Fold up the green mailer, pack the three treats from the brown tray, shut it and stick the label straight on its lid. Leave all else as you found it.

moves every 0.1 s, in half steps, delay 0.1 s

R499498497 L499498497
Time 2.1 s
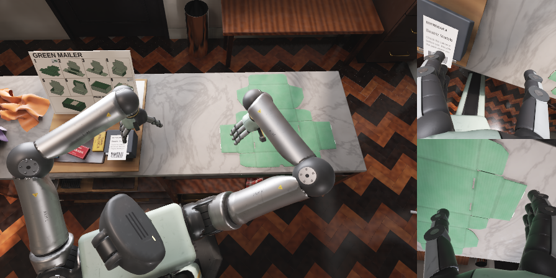C567 R544737361500600500406500466126t500425645i523574647m500574647r477574647e566652290 L433724356500600500594500534126t500576645i523426647m500426647r477426647e386652299

R499496497 L498496496
R499490497e500492504 L498490496e503494502
R498480496e500482504 L498482496e503484502
R498472496e500474504 L499474497e503474502
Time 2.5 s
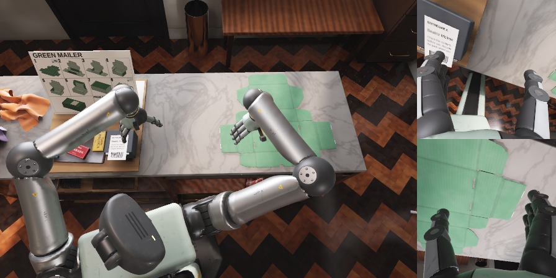C567 R545736361500600500406500466126t500425645i523574647m500574647r477574647e566651290 L433722356500600500594500534126t500576645i523426647m500426647r477426647e386651298

R499466497e500468504 L499466497e503468502
R499456497e500460504 L499458497e503462502
R499450497e498456503 L498452496e506458501
R499444497e495452501 L498446496e508454498
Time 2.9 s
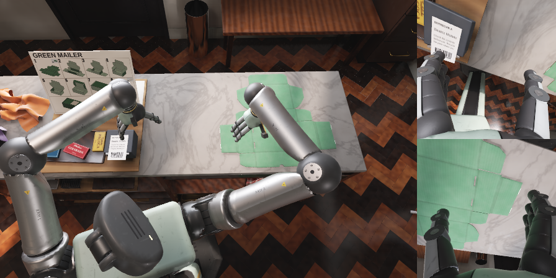C567 R545728361500600500406500466126t500425645i523574647m500574647r477574647e566644290 L433714356500600500594500534126t500576645i523426647m500426647r477426647e386644298

R499446497e495454501 L499446497e508454498
R498454496e498458503 L499454497e506460501
R497460498e500462504 L499460497e503462502
R498458499e500460504 L499460497e503462502
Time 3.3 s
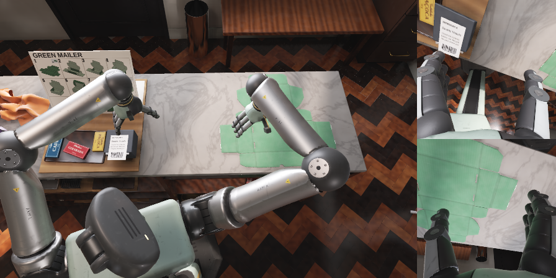C567 R545717361500600500406500466126t500425645i523574647m500574647r477574647e565634289 L433703356500600500594500534126t500576645i523426647m500426647r477426647e387634298

R499460497e500460504 L498460496e503460502
R498458496e500460504 L498458496e503460502
R498454496e500458504 L498454496e504460500
R499456497e500460504 L499456497e503460502
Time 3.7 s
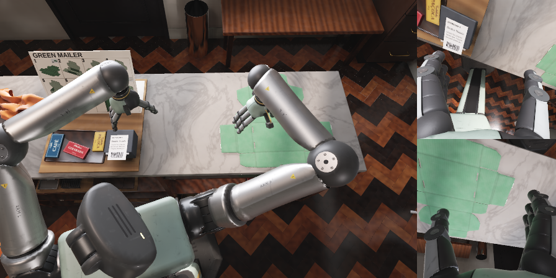C567 R544708361500600500406500466126t500425645i523574647m500574647r477574647e565625289 L433694356500600500594500534126t500576645i523426647m500426647r477426647e386625298

R499458497e500460504 L499458497e505460503
R499456497e498458503 L499456497e506460501
R499456497e498458503 L498458496e504460500
R498460496e500462504 L498462496e503462502
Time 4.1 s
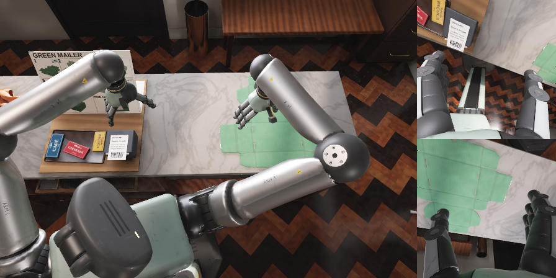C567 R545699361500600500406500466126t500425645i523574647m500574647r477574647e565615289 L433685357500600500594500534126t500576645i523426647m500426647r477426647e387615298

R498458496e500460504 L498458496e503462502
R499456497e500460504 L499458497e503460502
R499458497e500460504 L499460497e503462502
R498458496e500460504 L498458496e503462502
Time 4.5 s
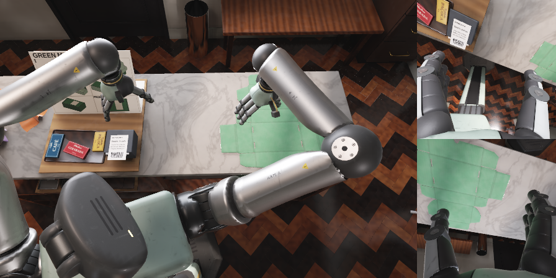C567 R545689361500600500406500466126t500425645i523574647m500574647r477574647e565604289 L433675357500600500594500534126t500576645i523426647m500426647r477426647e387604298

R498458496e500460504 L498456496e503460502
R498456496e500458504 L498456496e504460500
R499454497e498458503 L500456496e506460501
R499456497e500460504 L500458496e505462503
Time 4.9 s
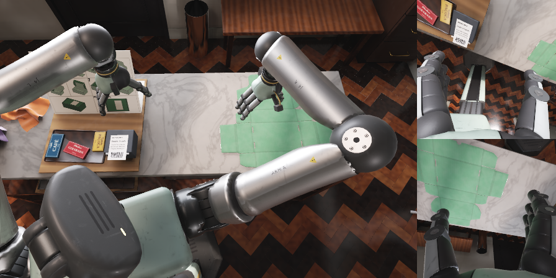C567 R544681361500600500406500466126t500425645i523574647m500574647r477574647e565597289 L433667357500600500594500534126t500576645i523426647m500426647r477426647e386597298

R499458497e500460504 L498458496e503460502
R498458496e500458504 L498458496e503460502
R498458496e500460504 L498460496e503462502
R498460496e501462505 L498462496e502462504
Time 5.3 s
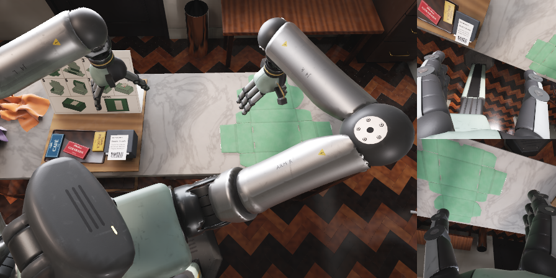C567 R544672361500600500406500466126t500425645i523574647m500574647r477574647e565588289 L433658356500600500594500534126t500576645i523426647m500426647r477426647e386588298

R499470497e503466507 L498472496e499468506
R499480497e501476505 L500480496e501478505
R499488497 L500488496e503490502
hold
